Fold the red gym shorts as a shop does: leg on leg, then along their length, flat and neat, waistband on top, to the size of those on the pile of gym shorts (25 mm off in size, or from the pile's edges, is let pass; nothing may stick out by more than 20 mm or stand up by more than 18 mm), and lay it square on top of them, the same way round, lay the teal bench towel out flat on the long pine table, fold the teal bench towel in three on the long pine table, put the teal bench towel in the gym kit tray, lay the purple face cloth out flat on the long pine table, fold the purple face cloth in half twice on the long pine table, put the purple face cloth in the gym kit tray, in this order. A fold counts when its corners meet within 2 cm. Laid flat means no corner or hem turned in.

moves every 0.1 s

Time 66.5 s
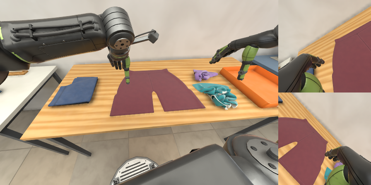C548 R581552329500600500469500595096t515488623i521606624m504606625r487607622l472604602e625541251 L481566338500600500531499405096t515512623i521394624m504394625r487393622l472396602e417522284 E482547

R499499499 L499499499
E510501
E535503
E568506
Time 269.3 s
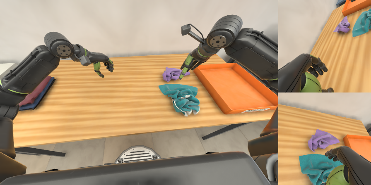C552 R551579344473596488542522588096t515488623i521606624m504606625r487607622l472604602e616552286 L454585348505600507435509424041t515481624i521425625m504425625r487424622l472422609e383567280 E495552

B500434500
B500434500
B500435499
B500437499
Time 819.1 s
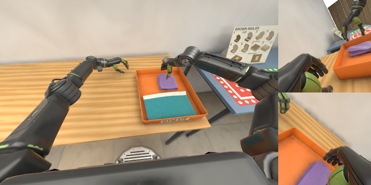C552 R539606372493600505481494598069t515505625i521590626m504590625r488590622l472592608e607558295 L471612390558581508431554453031t515476624i521430625m504430625r487430622l472427609e424573304 E495552

R498500498501518499500t500504500
R498500498501517500500t500499500
R498499499501511500500
hold
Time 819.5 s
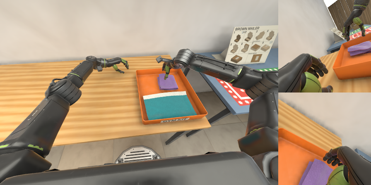C552 R539606372494600508504492600067t515507624i521589626m504589625r488589622l472591609e605559298 L472612390558581508431554453031t515476624i521430625m504430625r487430622l472427609e424573304 E495552

hold
hold
R499500498501508500500t500502500m500499500r500499500l500499500e495498505
R499501498501515500500t500507500i500498500m500498500l500498500
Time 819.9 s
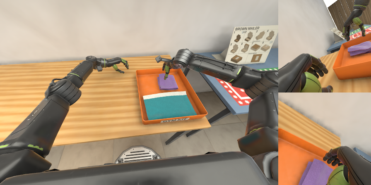C552 R539606372494599509509492599068t515506624i521589626m504589625r488589622l472591609e604558298 L472611390558581508431554453031t515476624i521430625m504430625r487430622l472427609e423573304 E495552

R498501498501518500500t500502500i500501500m500499500
R498500499501518500500t500506500i500497500m500498500r500498500l500499500
R498501499501518499500t500497500i500498500
R498501499501518499500t500498500i500497500m500498500r500498500
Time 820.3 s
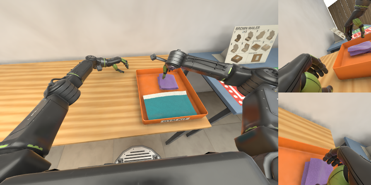C552 R539606372497599511535490593061t515511625i521587626m504587625r488587622l473589609e598558303 L471611390558581508431554453031t515476624i521430625m504430625r487430622l472427609e423573304 E495552

R497501498501518500500
R497501498501518499500t500499500i500501500r500499500l500499500
R498502499501517499500t500505500i500499500m500499500
R498502499501516499500t500501500m500499500r500499500l500499500e481500511
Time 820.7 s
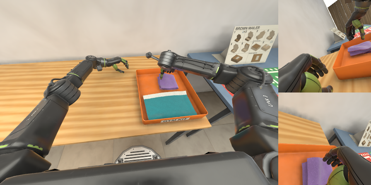C552 R538607372501599513558489581062t515509625i521586626m504585626r488586622l473588609e591560307 L472611390558581508431554453031t515476624i521430625m504430625r487430622l472427609e423573303 E495552

R498502499501516498500t500504500l500499500
R497502499500517498500t500499500i500498500m500499500r500499500 L500498497
R497504498500516499500t500504500i500499500
R497503499501516499500t500499500i500501500r500499500l500499500
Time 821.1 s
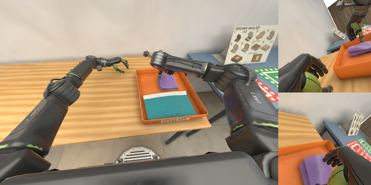C552 R537609372505599513576487564058t515511625i521584626m504584626r488585622l473587609e583561311 L472611389558581508431554453031t515476624i521430625m504430625r487430622l472427609e423573303 E495552

R498503499501515499500i500499500m500499500
R498504499500515499500t500499500i500501500r500499500
R498504499500514499500t500499500i500498500m500499500r500499500e481498507
R497504499501514499500i500501500r500499500l500499500e481493507
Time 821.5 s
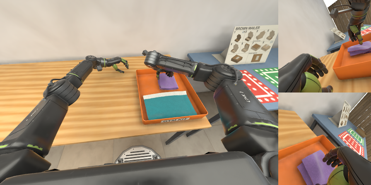C552 R536611371510599512588486545058t515511625i521584626m504584626r488584622l473586609e575563314 L472611389558581508431554453031t515476624i521430625m504430625r487430622l472427609e423573303 E495552

R498503499501513499500t500504500i500498500m500499500e483491506
R498503499501513499500t500501500m500499500r500499500e483493505
R498503499500512499500t500504500m500499500e482494505
R498503499500512499500t500499500i500499500m500499500r500499500e481493505
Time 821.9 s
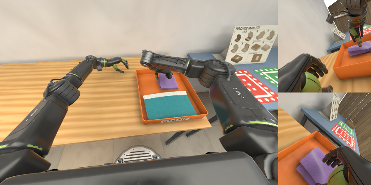C552 R536613371513599511595484527055t515513625i521583626m504583626r488583622l473585609e568559316 L472611389558581508431554453031t515476624i521430625m504430625r487430622l472427609e423573303 E495552

R498503499501511499500e484494503
R498503499501510499500i500499500m500499500r500499500l500499500e485495502
R499503499500510500500
R499503499500509500500e486499502
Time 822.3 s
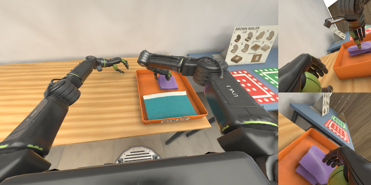C552 R535616371516598509598483512055t515512625i521582626m504582626r488582622l473584609e562558317 L472611390558581508431554453031t515476624i521430625m504430625r487430622l472427609e423573303 E495552

hold
hold
hold
hold
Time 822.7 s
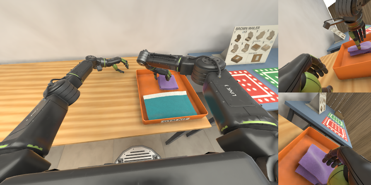C552 R535616371516598508598483508054t515512625i521582626m504582626r488582622l473584609e560557318 L472611389558581508431554453031t515476624i521430625m504430625r487430622l472427609e423573303 E495552

hold
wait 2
R501500500500501500500
hold
hold
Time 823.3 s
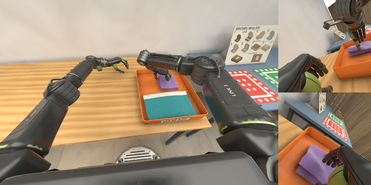C552 R535616372517598508598483507054t515512625i521582626m504582626r488582622l473584609e560557318 L472611389558581508431554453031t515476624i521430625m504430625r487430622l472427609e423573303 E495552

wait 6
R500501499
R500503499e497498500
R500505498e497497500
R500504499500500501500e498499500
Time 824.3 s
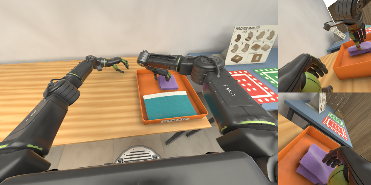C552 R535618372517598508598483507054t515512625i521582626m504582626r488582622l473584609e560557318 L472611389558581508431554453031t515476624i521430625m504430625r487430622l472427609e423573303 E495552

R500505499e498501500
R500506499
R500506499
R499506499500500501500
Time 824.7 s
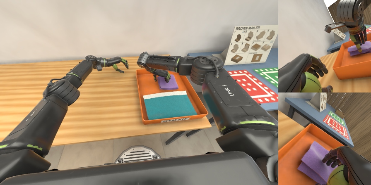C552 R535620372516598508598484507054t515512625i521582626m504582626r488582622l473584609e559557318 L472611389558581508431554453031t515476624i521430625m504430625r487430622l472427609e423573303 E495552

R499507499
R498508498
R498507498500500501500
R497506499
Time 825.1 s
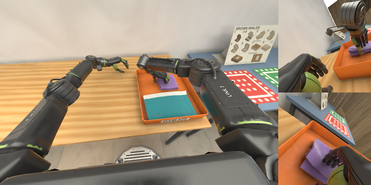C552 R534624371514599508599485507054t515512625i521582626m504582626r488582622l473584609e558559318 L472611389558581508431554453031t515476624i521430625m504430625r487430622l472427609e423573303 E495552

R497505499
R496504499
R496502499
R496500499
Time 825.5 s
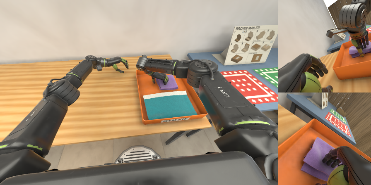C552 R532626372514599508599485507055t515512625i521582626m504582626r488582622l473584609e557561318 L472611390558581508431554453031t515476624i521430625m504430625r487430622l472427609e423573303 E495552

R495500498i500499499m500499499
R494500498
R494500499m500498499
R494499499i500498500
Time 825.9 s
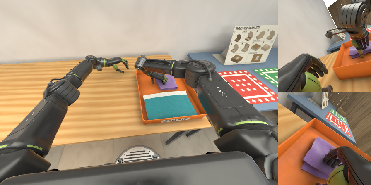C552 R530626371514599508599485507055t515512625i521582625m504583625r488582622l473584609e555561318 L472611389558581508431554453031t515476624i521430625m504430625r487430622l472427609e423573303 E495552

R494499498
R494500498i500498500
R495500499i501498500m500497500
R496499499
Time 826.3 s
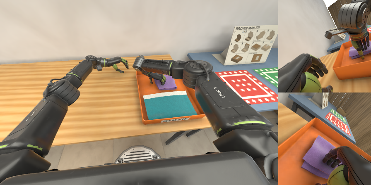C552 R528626371514599508599485507055t515512625i521582625m504582625r488582622l473584609e553561318 L472611389558581508431554453031t515476624i521430625m504430625r487430622l472427609e423573303 E495552

hold
R499500499501500500500i500498501
Rm500498501
Rr499499499
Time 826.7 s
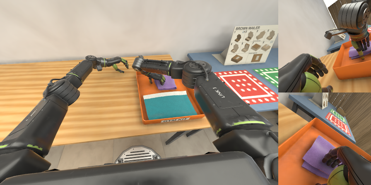C552 R527626371514599508599485507054t515512625i522581626m504581625r488582622l473584609e552562318 L472611390558581508431554453031t515476624i521430625m504430625r487430622l472427609e423573303 E495552

Rt500501500m500499501r500495500l500496500
R500500499500500499500t500506499i499497499m500498499r500493500l500494500
R500500499500500497500t500504500m500497500r500497500l500497500
R501500499t500505499i500496499m500497499r500495500l500496500
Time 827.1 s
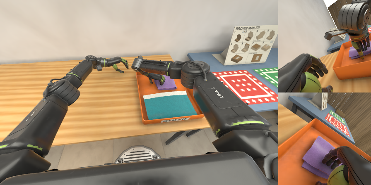C552 R527626371517598508598482507048t515516624i521578625m504580626r487578622l473579609e551562318 L472611390558581508431554453031t515476624i521430625m504430625r487430622l472427609e423573303 E495552

R501500499500500498500t500502500i500497500m500495500r500499500l500499500
Rt500505499m500498499r500496500l500497500
R501500499500500499500t500502500i500497500m500495500r500498500l500499500
R501499499500500498500t500502500i500499500m500499500r500496500l500497500
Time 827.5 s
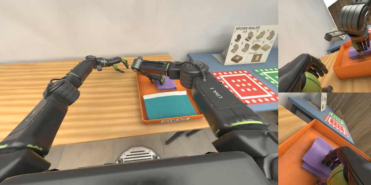C552 R528626371519598508598480507042t515520624i521576625m504577625r487575622l473576609e550562318 L472611389558581508431554453031t515476624i521430625m504430625r487430622l472427609e423573303 E495552

R501499499t501507500i500496500m500497500l500497500
R501500499501500499500t500502501m500495500l500498500
R502500499501500499500t500503500i500496500r500497500l500498500
R501500499500500499500i500496500m500495500l500498500
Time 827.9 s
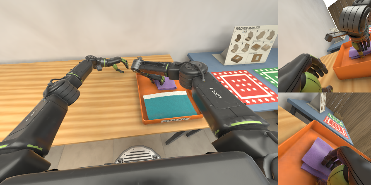C552 R528626371522597509597478507035t515523624i521572625m504575626r488571622l472574609e549562318 L472611389558581508431554453031t515476624i521430625m504430625r487430622l472427609e423573303 E495552

R501500499500500499500t500503500i500496500m500494500r500496500l500496500
R501500499500500499500i500496500l500497500
R501500499500500499500t500503500i500496500m500494499r500496500l500496500
R500500498500500499500t500501500i500499500m500498499r500495500l500496500
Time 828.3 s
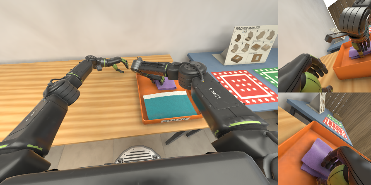C552 R529626371523597509597476507028t516526624i521568625m504571626r487568622l472569609e549563318 L472611390558581508431554453031t515476624i521430625m504430625r487430622l472427609e423573303 E495552

R500500498500500499500t500508498i500496499m500496499r500495500l500496500
R501500499500500498500t501515496i500492498m500494498l500497500
R501500499t501518494i500490497m500493498
R501500499501500499500t501514496r500498500l500498500
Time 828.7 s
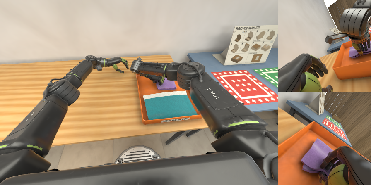C552 R529626371526596509596474507007t516541620i521560623m504566624r487565622l472566609e548563318 L472611389558581508431554453031t515476624i521430625m504430625r487430622l472427609e423573303 E495552

R501500499501500499500i500495499m500496499r500497500l500498500
R502500499500500499500m500497500l500498500
R502500499t500504499i500495499m500496500r500496499l500498500
R502500499t500505499m500496500r500496499l500498500
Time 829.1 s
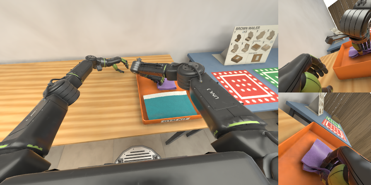C552 R529627371527596509596472507003t516543620i521559623m504563624r487563622l472563609e547563318 L472611390558581508431554453031t515476624i521430625m504430625r487430622l472427609e423573303 E495552

R502500499t500506498i500494499l500497500
R502500499t500507498m500496499r500496500
Ri499493498l500498500
Rt501508497m500496499r500496500l500498500
Ri499493498
Rr500496499
Rt501509497m501497499l500499500
Ri500492498
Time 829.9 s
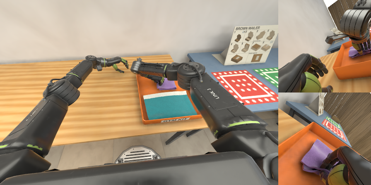C552 R530626371527596509596472507001t516543621i521558625m504560624r487559622l472559609e548563318 L472611390558581508431554453031t515476624i521430625m504430625r487430622l472427609e423573303 E495552

Rl500499500
Rt501510496m500496499r501497499l500499500
Ri500491497l501498500
Rr500497500
Rr500497500
hold
R501496499
R502491499500500501500t500511496i499491497e502493501
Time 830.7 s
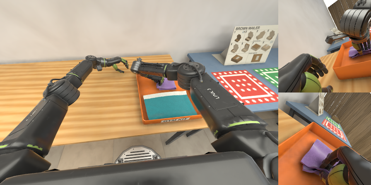C552 R530626371527596509596472507000t517543621i522558625m504558624r487556622l473557609e548563318 L472611390558581508431554453031t515476624i521430625m504430625r487430622l472427609e423573303 E495552

R503488499500500502500e506491501
R503486499500500502500e506490501
R503485499500500502500m500496499r500499500l500499500
R503484499500500502500t501511495
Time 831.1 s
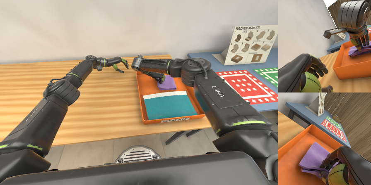C552 R530621371524597509596475508000t516543622i521558625m504558624r487555622l473556609e551559318 L472611389558581508431554453031t515476624i521430625m504430625r487430622l472427609e423573303 E495552

R504484499500501503500i499490496r500499500
R505484499500500503500t501512495
R507482499500500503500
R508482499500500503500e511485500
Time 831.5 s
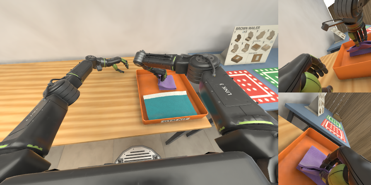C552 R532614371520598509597479507000t516543622i521558625m504557624r487554622l473556609e556555318 L472611389558581508431554453031t515476624i521430625m504430625r487430622l472427609e423573303 E495552

R509482499500500503500e508480500
R509482500500500503500e508480499
R510481500500500503500e509480498
R510481499499500503500e508478497
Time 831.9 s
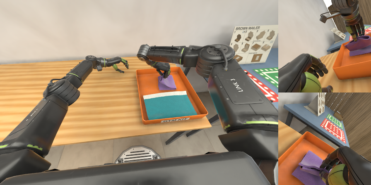C552 R536607372516598509598483508000t516543622i521558625m504557624r487554622l473556609e561546318 L472611389558581508431554453031t515476624i521430625m504430625r487430622l472427609e423573303 E495552

R510480499499500503500e508477496
R510480499500500503500e508480496
R510480499500500503500e508480495
R511480499500499502500e509483495
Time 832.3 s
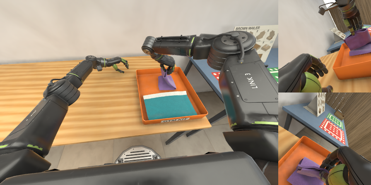C552 R540599372512599508599487508000t516543622i521558625m504557624r487554622l473556609e565536316 L472611389558581508431554453031t515476624i521430625m504430625r487430622l472427609e423573303 E495552

R511479499500499502500e511488495
R511480499499499502500e510490495
R510479499499499503500
R508479498500499503500
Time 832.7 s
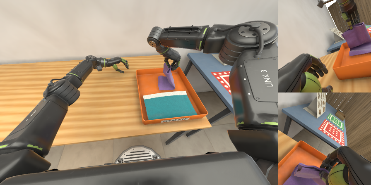C552 R545591372508599507599491509000t516543622i521558625m504557624r487554622l473556609e570531313 L472611389558581508431554453031t515476624i521430625m504430625r487430622l472427609e423573303 E495552

R505479498500498502500
R503479498500498501500e502486495
R501478498500498501500e499482494
R499478498500498501500e498484494
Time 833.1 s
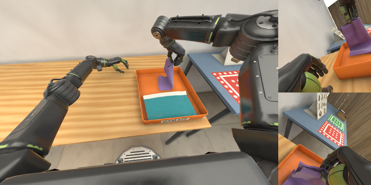C552 R546582372506600508599493512000t516544622i521558625m504557624r487554622l473556609e572525311 L472611389558581508431554453031t515476624i521430625m504430625r487430622l472427609e423573303 E495552

R499479497500498501500
R498479498500497501500
R498479498500497501500
R498479498500497500500
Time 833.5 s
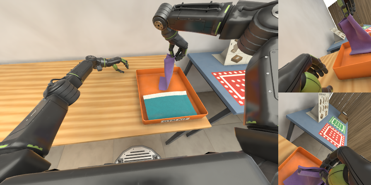C552 R545573372504600508599495516000t516544622i521558625m504556624r487554622l473556609e573520309 L472611389558581508431554453031t515476624i521430625m504430625r487430622l472427609e423573303 E495552

R498480497500497500500
R497482497500496500500e496487495
R496482498500496500500e494484493
R495483498501496499500e494488495
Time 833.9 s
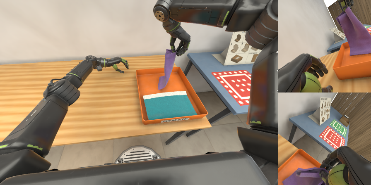C552 R544566371504600508598495521000t516544622i521558625m504556624r487554622l473556609e572515306 L472611389558581508431554453031t515476624i521430625m504430625r487430622l472427609e423573303 E495552

R495484498501496499500e496492496
R495485498500496500500
R495486498500496500500
R494486497500496500500
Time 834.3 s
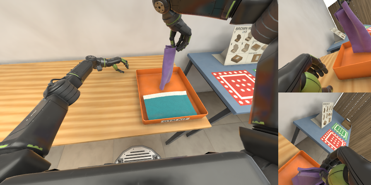C552 R542560371504600509596494527000t516544622i521558625m504556624r487554622l473556609e571511304 L472611389558581508431554453031t515476624i521430625m504430625r487430622l472427609e423573303 E495552

R494488497500496499500
R495489498500497499500
R497493499
hold
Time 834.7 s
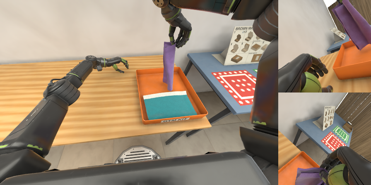C552 R540556370505600508595493531000t516544622i521558625m504556624r487554622l473556609e570510304 L472611390558581508431554453031t515476624i521430625m504430625r487430622l472427609e423573303 E495552

hold
hold
hold
Rr500499500
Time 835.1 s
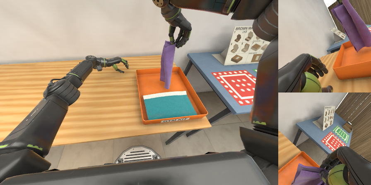C552 R540556370505600508595493531000t516544622i521558625m504556624r487554622l473556609e570510304 L472611389558581508431554453031t515476624i521430625m504430625r487430622l472427609e423573303 E495552

hold
hold
hold
hold
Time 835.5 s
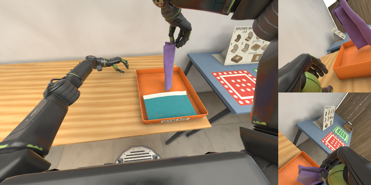C552 R540556370505600508595493531000t516544622i521558625m504556624r488553622l473556609e570510304 L472611389558581508431554453031t515476624i521430625m504430625r487430622l472427609e423573303 E495552

hold
hold
R499497497501497500500 L498498495
R498494496501495500500 L496498492500501500500
